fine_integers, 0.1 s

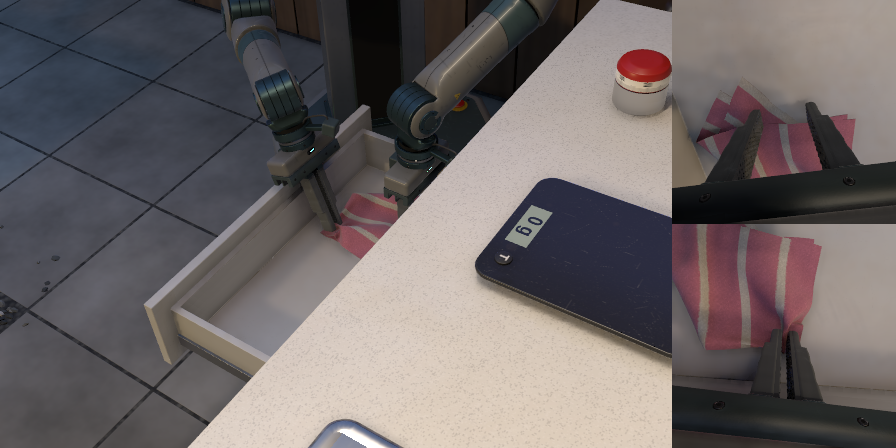R 517 -194 23, 25 22 -94, 67 -74 1, 7. L 586 -50 30, -1 -1 -100, 70 -71 0, 53. Camera 1648 -268 1076, -73 5 -68, 16 98 -9
51655,-19415,2298,-27898,-10742,-4753,717,58556,-4997,2969,29016,11880,-174,5277

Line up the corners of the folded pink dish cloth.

51649,-19444,2283,-27896,-10740,-4755,695,59735,-8859,4853,28937,11872,-416,5277
